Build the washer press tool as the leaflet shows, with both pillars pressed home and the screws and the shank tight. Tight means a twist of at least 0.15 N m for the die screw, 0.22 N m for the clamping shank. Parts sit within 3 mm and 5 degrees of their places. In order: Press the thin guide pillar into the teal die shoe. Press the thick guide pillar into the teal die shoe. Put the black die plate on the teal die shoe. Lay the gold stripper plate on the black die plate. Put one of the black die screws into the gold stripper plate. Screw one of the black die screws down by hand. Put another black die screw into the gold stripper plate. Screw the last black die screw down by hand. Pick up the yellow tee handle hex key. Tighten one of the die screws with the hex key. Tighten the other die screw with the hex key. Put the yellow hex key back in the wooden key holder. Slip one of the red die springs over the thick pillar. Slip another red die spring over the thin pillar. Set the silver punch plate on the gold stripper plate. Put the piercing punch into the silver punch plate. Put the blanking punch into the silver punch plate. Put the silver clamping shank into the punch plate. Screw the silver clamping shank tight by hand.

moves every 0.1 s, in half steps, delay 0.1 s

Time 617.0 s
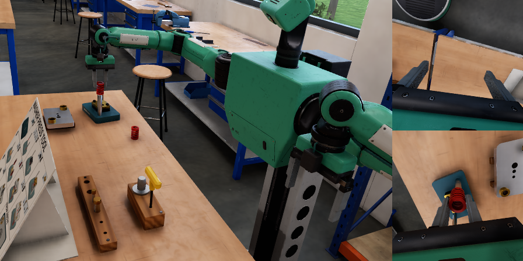C525 R417640625500600500408500460030e498594671 L572609406500600500550500413110e654593386

R500518500
R500522500
R502536498
R502550496
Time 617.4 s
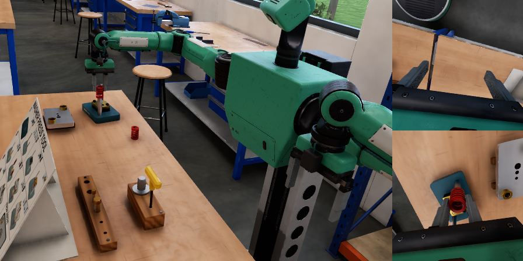C525 R417646625500600500409500460030e498594671 L572609406500600500550500413110e654593386

R502558498
R500560498
R502556500
R502546500
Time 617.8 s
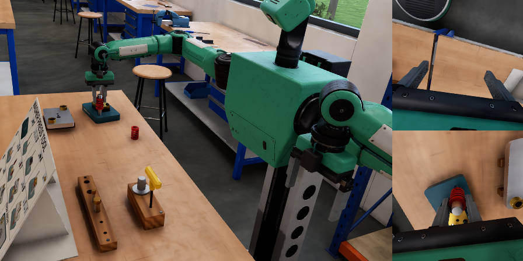C525 R417660625500600500408500460030e497594670 L572609406500600500550500413110e654593386

R504532502
R504516502
R504506500
hold
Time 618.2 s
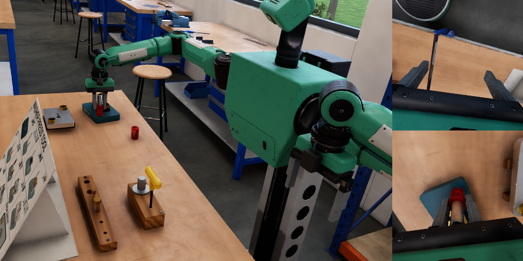C525 R417664625500600500409500460030e497594670 L573609406500600500550500413110e654593386

hold
hold
R502502500500500500515
R502502500500500500512
hold
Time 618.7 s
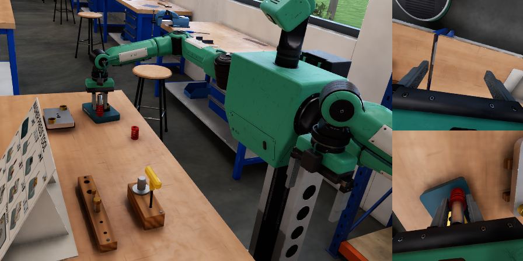C525 R417665625500600500409500460045e497594670 L572609406500600500550500413110e654593386

hold
R504490500
R502480502
R502466500
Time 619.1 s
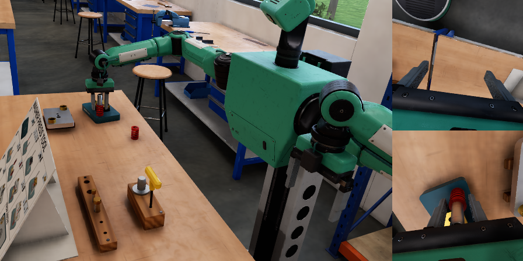C525 R417664625500600500409500460042e497594670 L572609406500600500550500413110e654593386

R504452498
R504442498
R504438498
R504440498
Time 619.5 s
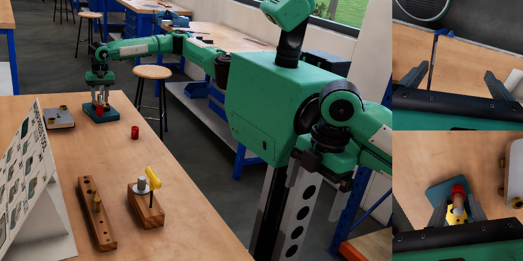C525 R418652624500600500409500460042e498594671 L572609406500600500550500413110e654593386

R506444498
R513456493500500500512
R525478484
R540498471e512506507 Le498498500
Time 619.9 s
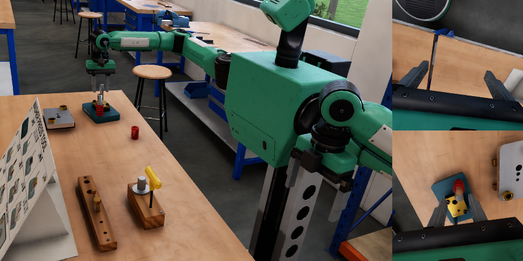C525 R420643622500600500408500460054e499593672 L572609406500600500550500413110e654593386

R557512460500498500500
R570518451
R580522444500498500500
R583522436498496500500
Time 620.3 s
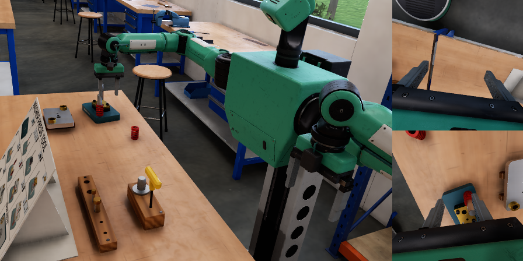C525 R432646614499600500409500459054e504593674 L572609406500600500550500413110e654592386

R583524432
R579524435500498498500
R574524441500498498500
R566522451
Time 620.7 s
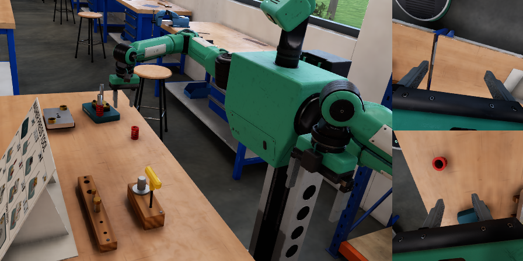C525 R450652599500600501410500457054e505593674 L572609406500600500550500413110e654592386

R553518462498498500500
R538524473
R523536484
R511538493
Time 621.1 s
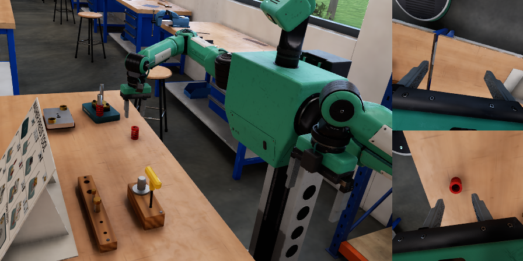C525 R460657592499600500410500456054e503593673 L573609406500600500550500413110e654592386

R506528498
R504514502
R502504500
hold
